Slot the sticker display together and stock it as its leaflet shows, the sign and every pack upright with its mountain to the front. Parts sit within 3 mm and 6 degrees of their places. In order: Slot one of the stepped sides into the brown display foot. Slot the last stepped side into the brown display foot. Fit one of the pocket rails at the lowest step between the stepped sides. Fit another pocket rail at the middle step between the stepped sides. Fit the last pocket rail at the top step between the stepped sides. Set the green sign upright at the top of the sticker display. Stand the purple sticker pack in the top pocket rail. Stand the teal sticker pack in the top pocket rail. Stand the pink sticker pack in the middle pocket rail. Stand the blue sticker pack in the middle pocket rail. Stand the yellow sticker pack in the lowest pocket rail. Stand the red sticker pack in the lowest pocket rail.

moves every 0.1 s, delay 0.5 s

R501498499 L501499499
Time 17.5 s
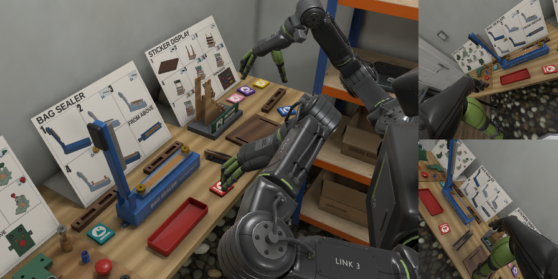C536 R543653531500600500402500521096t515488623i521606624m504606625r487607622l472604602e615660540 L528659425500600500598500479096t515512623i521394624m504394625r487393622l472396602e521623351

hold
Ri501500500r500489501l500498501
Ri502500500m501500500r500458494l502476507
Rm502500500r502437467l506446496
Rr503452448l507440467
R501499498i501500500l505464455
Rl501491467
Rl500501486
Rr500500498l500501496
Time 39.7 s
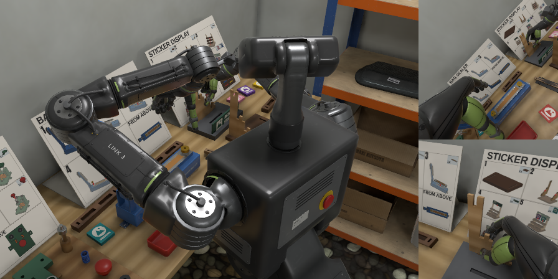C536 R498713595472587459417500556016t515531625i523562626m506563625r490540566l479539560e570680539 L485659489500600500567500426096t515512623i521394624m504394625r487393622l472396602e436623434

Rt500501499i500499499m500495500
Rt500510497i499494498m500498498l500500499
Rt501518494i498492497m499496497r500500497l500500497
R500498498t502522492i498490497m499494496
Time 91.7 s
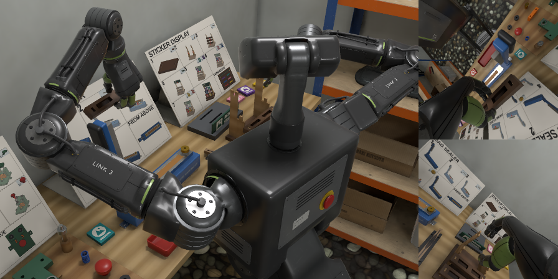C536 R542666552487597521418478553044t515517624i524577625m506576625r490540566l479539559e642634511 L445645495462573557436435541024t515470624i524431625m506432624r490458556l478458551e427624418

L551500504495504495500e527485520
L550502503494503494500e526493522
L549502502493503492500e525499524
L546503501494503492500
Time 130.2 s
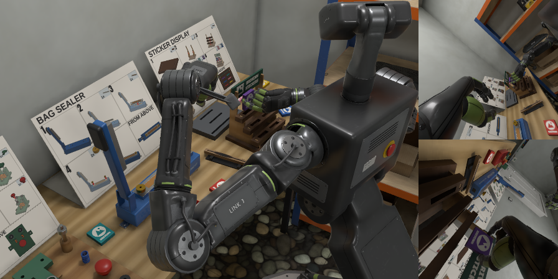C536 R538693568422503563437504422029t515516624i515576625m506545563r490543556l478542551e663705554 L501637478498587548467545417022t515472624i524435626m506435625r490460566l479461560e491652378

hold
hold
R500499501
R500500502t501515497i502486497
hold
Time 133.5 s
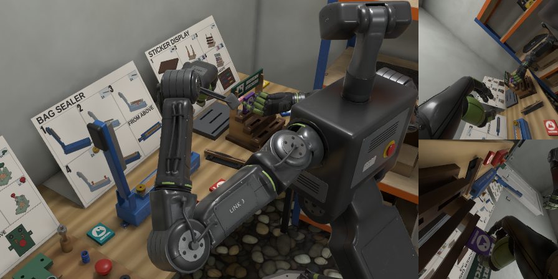C536 R539695568422502562438500422029t515516624i515576626m506545563r490543556l478542551e666703554 L501637478498587548467545417022t515472624i524435626m506435625r490460566l479461560e491652378

R500504500
hold
hold
hold
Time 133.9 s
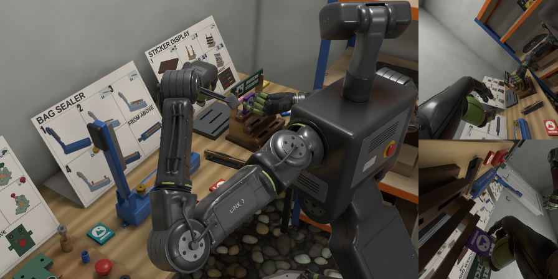C536 R539695568422502562438500422029t515516624i516576626m506545563r490543556l478542551e666703554 L501637478498587548467545417022t515472624i524435626m506435625r490460566l479461560e491652378

hold
hold
R501504501
R501508501
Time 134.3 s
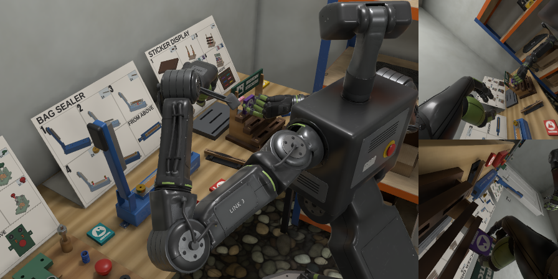C536 R539697567422502562438500422029t515516624i515575625m506545563r490543556l478542551e666704553 L501637478498587548467545417022t515472624i524435626m506435625r490460566l479461560e491652378

R501507501
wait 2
R500501501
Rt503514498i502487498
Lt500504501i500494501m500504498
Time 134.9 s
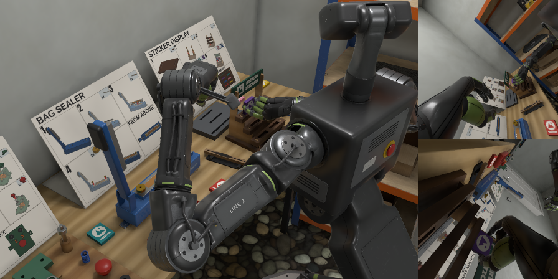C536 R539699567422501562438500422029t514516624i515575625m506545563r490543556l478542551e666703553 L501637478498587548467545417022t515472624i524435626m506435625r490460566l479461560e491652378

Lt500516502i498481502m499516486
Lt500530501i497469500m499520470
Lt500533498i494469497m500517461
Lt500524496i494480496m501506470
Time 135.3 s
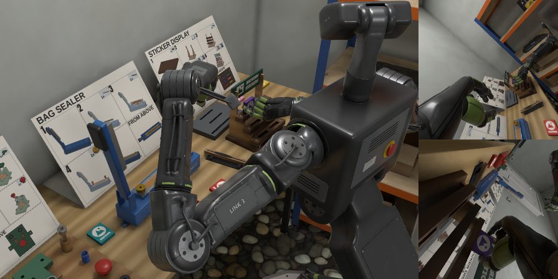C536 R539699567422501562438500422029t514516624i515576625m506545563r490543556l478542551e666703553 L501637478498587548467545417022t515472624i524435626m506435625r490460566l479461560e491652378

Li495491497
Lm500500495
Lm500499496
Lm500499496
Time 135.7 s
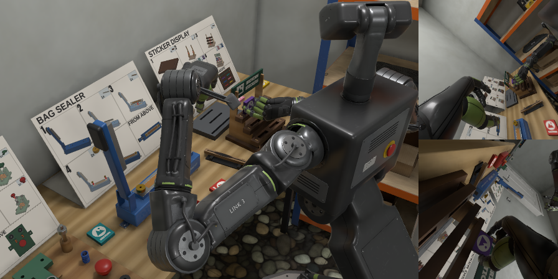C536 R539699567422501562438500422029t514516624i515576625m506545563r490543556l478542551e666703553 L501637478498587548467545417048t515495626i521408627m505454600r490460566l479461560e491652378

Rt501507499i500493499 Lt501482502i500518502
Rt499500500i500499500
Rt500498500i500502500 Lt500484501i500514501
Rt501496500i501504500 Lt500497500i500502500
Rt501492500i500508500m500499503r500499502l500499502 Lt500492500i500508500m500500498r500499498l500500499
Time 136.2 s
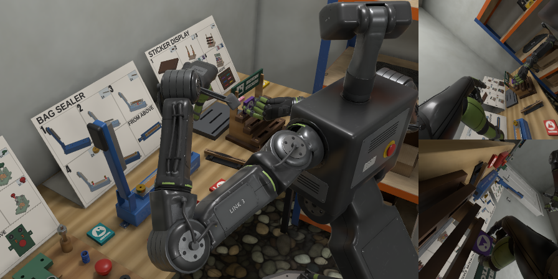C536 R539699568422501562438500422029t514516624i515576625m506545563r490543556l478542551e666703553 L501637478498587548467545417071t515512623i515394624m506457577r490460566l479461560e491652378

Rt501494500i500507500m500499507r500500504l500499504 Lt500497500i500501500m501500500r500499500l499500500
Rt501497500i500504500m500498507r500499503l500499503 Lt500490500i500507500m500500499r500500498l500500499
Rm500500506r500498506l501498503 Lt500501500i500499500m500500501r500500501l500500501
R504495497m500500505l501499503 L493495502499501500500
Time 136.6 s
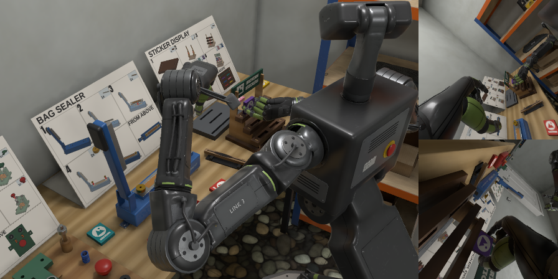C536 R539700568422501562438500422031t513514624i515577625m506545563r490543556l478542551e666703553 L501637478498587548467545417045t515495625i515412626m506456574r490460566l479461560e491652378

R512488491t500501500r500499505l501499504 L480486505498503501500r500500501
R515480493498500500500r500500502l500500502 L468479508496506503500
R512469502495502500500r500500502l500500502e505499496 L459475509494507505500
R508463514491504500500e496502501 L453475510493507506500
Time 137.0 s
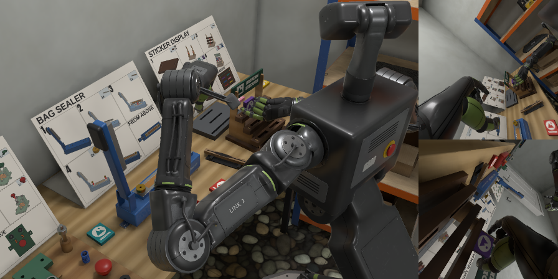C536 R539700568422502562438500422041t515508624i515585625m506543569r490542560l478540555e666703553 L501637478498587548467545417037t515488625i515417626m507456573r490460565l478461559e491652378

R505461523488505500500e490501508 L451479509493507508500
R506461529486507501500e488499513 L449484507493506510500
R509464530485508501500e489496514 L448490504493504512500
R512467529485508500500e491494515 L448498502494503513500
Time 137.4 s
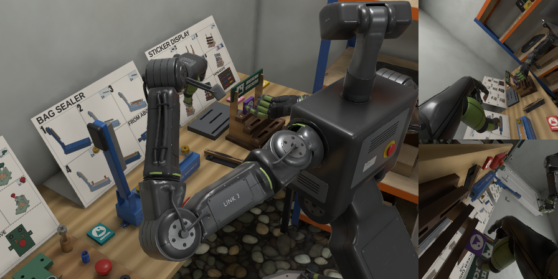C536 R543695565422502562438499422040t515508624i515585626m506543574r490540565l479539559e670702551 L493631479499589546462542417039t515491625i515416626m506456574r490460566l478461560e485648384

R513468528484507501500e491492515 L450507500496502513500
R513470526484507501500 L453517497497500513500
R514471526485508501500 L455523493497499511500
R515472527485508500500 L458529491497499507500
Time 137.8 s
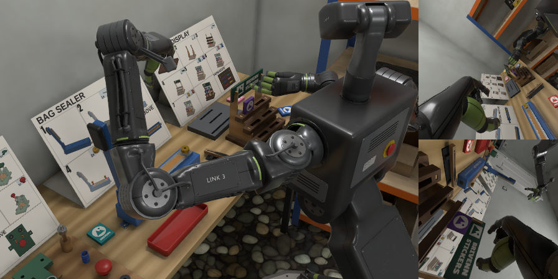C536 R546679574427513567432486428040t515509624i515585626m506543574r490540566l478539560e667702554 L472623483493593537450529419040t515491625i515416626m506456574r490460566l478461560e475639399

R516471528485508500500 L460534490497499501500
R517472527485508500500 L463538489497499498500
R516475524485507500500 L468541488497500496500
R515481519487506500500 L473544486497500495500e499508500
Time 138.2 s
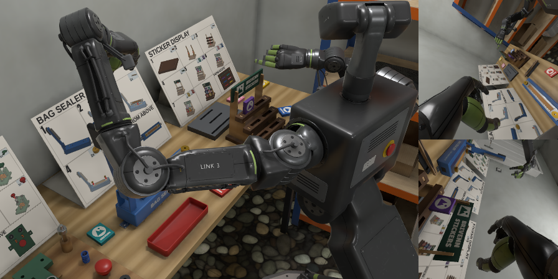C536 R552666586434529569425470441040t515509624i515585626m506543574r490540566l478539560e663698561 L449626483478592531443514419040t515491625i515416626m506456574r490460566l478461560e472636407

R512489512491505500500 L478545484497500495500e501508497
R509494507495503500500 L482546481497499495500
L485548481496500495500
L489549482495500494500
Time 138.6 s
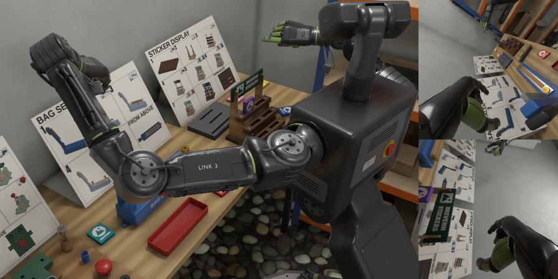C536 R558655598442545568419458459040t515509624i515585626m506543574r490540566l478539560e662689569 L431641478475593527444508418040t515491625i515416626m506456574r490460566l478461560e471640408

L494550483494501493500
L498550483493501492500
L503550484492502491500
L507550485490503491500
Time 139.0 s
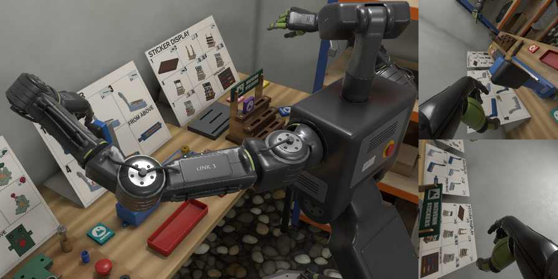C536 R563650604447555564417453471040t515509624i515585626m506543574r490540566l478539560e663684572 L421661471482596522444509417040t515491625i515416626m506456574r490460566l478461560e471644407

L510550486489503490500e495511513
L512550490488503490500e495511517
Re497503500 L513548497489503491500
L512543501491503494500
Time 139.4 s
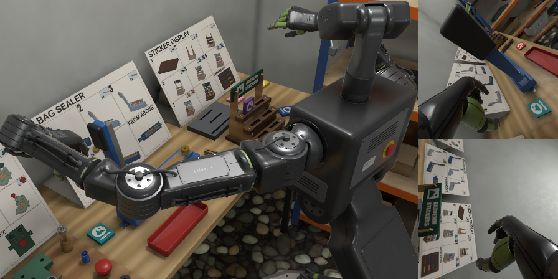C536 R563649604447555564416453471040t515509624i515585626m506543574r490540566l478539560e663684572 L417684463493599514444508417040t515491625i515416626m506456574r490460566l478461560e470649409

L508534501495502498500
L504520500
L502507499500500500500
L501500500
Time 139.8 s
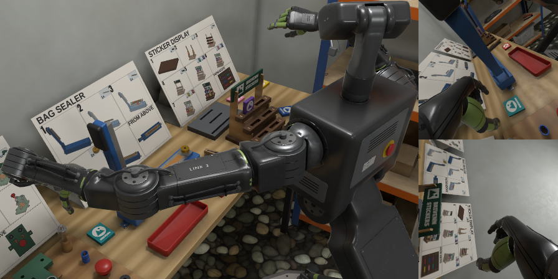C536 R563649604447555564416453471040t515509624i515585626m506543574r490540566l478539560e663684572 L421707457509600498442504419040t515491625i515416626m506456574r490460566l478461560e468654414

hold
R501499500499500500500
hold
hold
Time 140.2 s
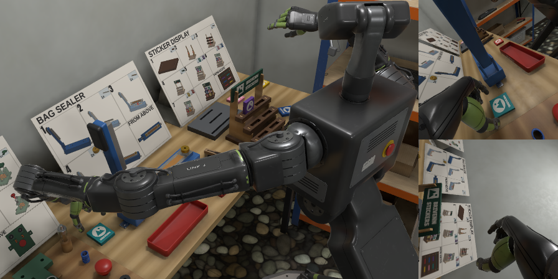C536 R563650604447555564416453471040t515509624i515585626m506543574r490540566l478539560e662685572 L425722457514598489439500420040t515491625i515416626m506456574r490460566l478461560e467660419

hold
hold
R502500499
hold
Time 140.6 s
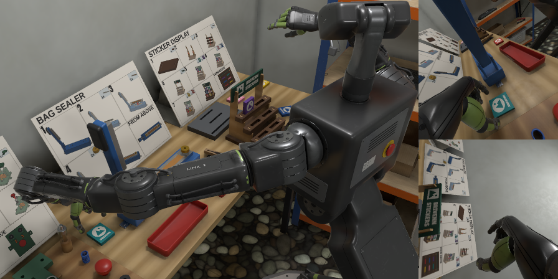C536 R563649604447556564416453472040t515509624i515585626m506543574r490540566l478539560e662684572 L425722457514598490439500420040t515491625i515416626m506456574r490460566l478461560e467661420

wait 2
L504507501
L506516501
L505520500
L503518500500499501500
L502511500
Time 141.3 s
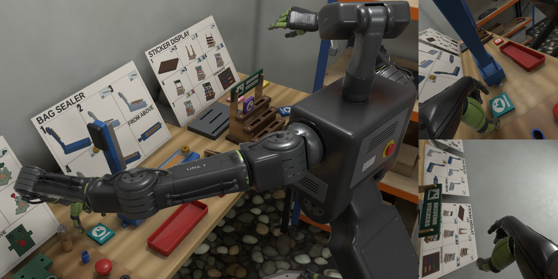C536 R564650604447556564416453472040t515509624i515585626m506543574r490540566l478539560e662684572 L425722457514598490439500420040t515491625i515416626m506456574r490460566l478461560e467661420

L502503500500500500500
hold
hold
Lt500494500i500505500
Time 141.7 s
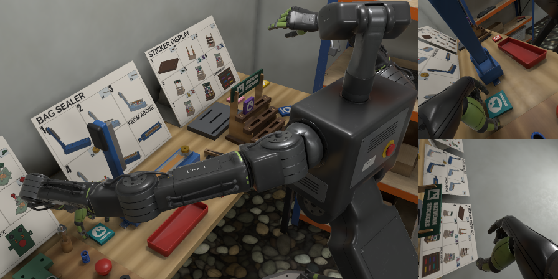C536 R564650604447556564416453472040t515509624i515585626m506543574r490540566l478539560e662684572 L426729457514598489439500420040t515491625i515416626m506456574r490460566l478461560e468663420

Lt500493500l501500499
Lt501477497i502521497m500500498r500500497l501500498
Lt503462490i504535490m500500497l501500497
Lt503460487i504538487m500500497r500500497
Lm500500497r500500497l500500497
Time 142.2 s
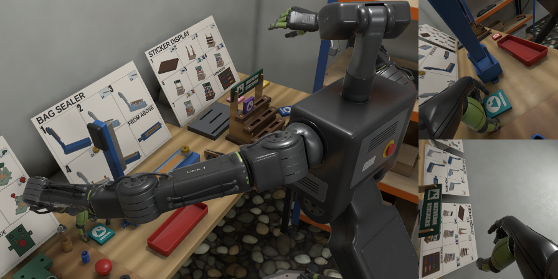C536 R564650604447556564416453472040t515509624i515585626m506543574r490540566l478539560e662684572 L427731458514598489440500420040t515491625i515416626m506456574r490460566l478461560e468665420

Lt503465489i498535488m500500497r500500497
Lt509468491i490532489m500500497r500500497l501500498
L501498499t514471492i492530490m500500497r500500497l501499498
L501492499t512476495i498524494m500500497l500499498
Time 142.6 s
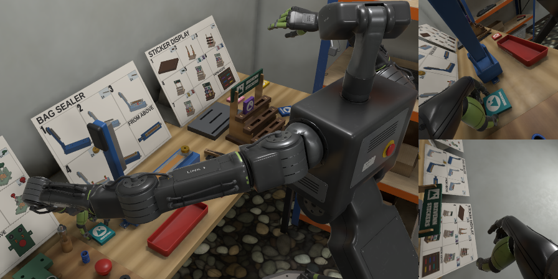C536 R564650604447556564416453472040t515509624i515585626m506543574r490540566l478539560e662684572 L427731458514598489440500420028t516483624i516424625m506456572r490460564l479461558e468664420

L501486500t506482496i498518496m500500497r500499497l500500498
L501483500t500488498i500511498m500500497l500499498
L501485500t495495499i501504500m500499498
L501491500t494495500m500499500r499498500l500499500
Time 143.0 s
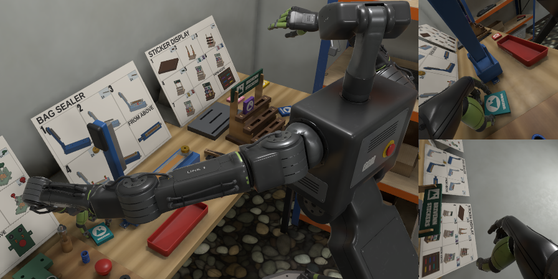C536 R564650604447556564416453472040t515509624i515585626m506543574r490540566l478539560e662684572 L427731458514598489440500420026t510481624i519424626m506456568r490460560l479461555e468664420

Lt496492499i501508499
Lt500487498i502514498
Lt502481496i502520496
Lt502480496i503520496m500500499r500499499l500500499
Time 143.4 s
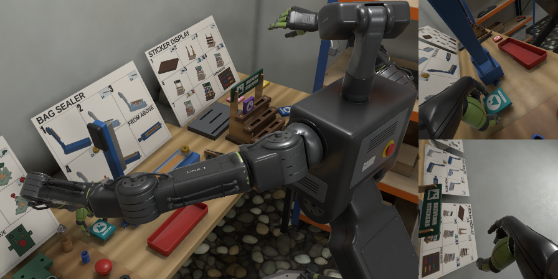C536 R564650604447556564416453472040t515509624i515585626m506543574r490540566l478539560e662684572 L427727458514598489440500420028t521483624i514424625m506456564r490459557l479460552e468663418

Lt501479496i502521496
L501496499t501480496i503520496l500499499
L498482498500500502500t501481496i502519496m500500499r500500499e500489495
L495466496501501504500
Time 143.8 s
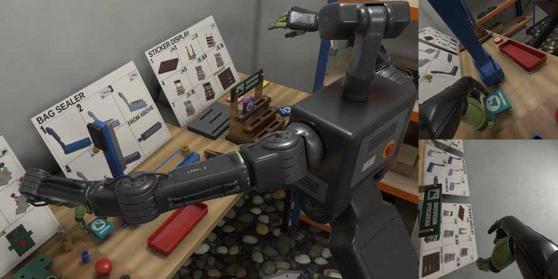C536 R564650604447556564416453472040t515509624i515585626m506543574r490540566l478539560e662684572 L427725458514598489440500420029t516483625i515423625m506455564r490458557l478459552e468662418

L493454496502501505500
L492448497502501505500
L493446501502501506500t500482497i502518497
L496446507502501507500
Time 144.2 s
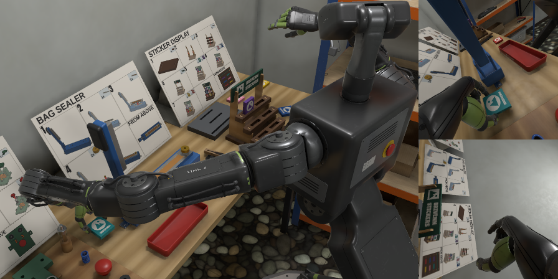C536 R564650604447556564416453472040t515509624i515585626m506543574r490540566l478539560e662684572 L427725458514598489440500420028t516482624i515423625m506455563r490457556l478459551e468662417

L499446512501502508500
L502448515500502510500e501481499
L506449520498502514500t501483497i502517497e502481497
L510452523497502517500e502484497
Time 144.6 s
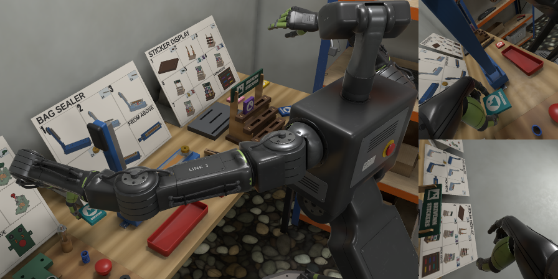C536 R564650604447556564416453472040t515509624i515585626m506543574r490540566l478539560e662684572 L423707456507599492439498421028t516482624i515423625m506455563r490457556l478458551e468654413

L513454527497503519500t501484497e501486501
L516456529497503519500e500485505
L520460532497502518500
L524463535497502518500
